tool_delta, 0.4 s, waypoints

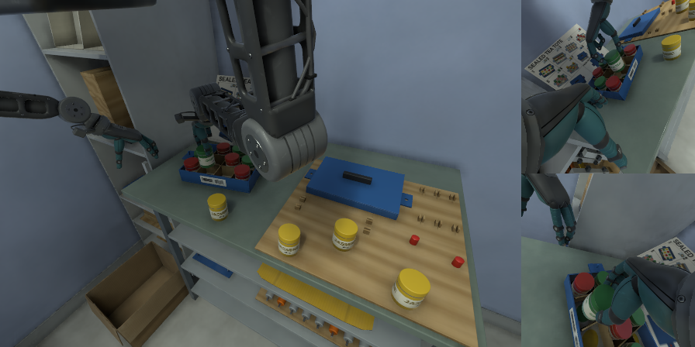R -210 396 705, 0 100 0, -45 0 89, 47, tips 15 13 124, 24 75 126, 6 74 125, -10 43 55. L -437 418 679, 0 100 0, -86 0 -50, 96, tips 15 12 123, 21 -106 124, 4 -106 125, -13 -107 122. Base. Camera 532, -3 59 81, 100 5 0

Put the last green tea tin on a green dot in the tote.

R499502520500500500485t501516498i499492499m500492498r500500500 L500500500 B500500500
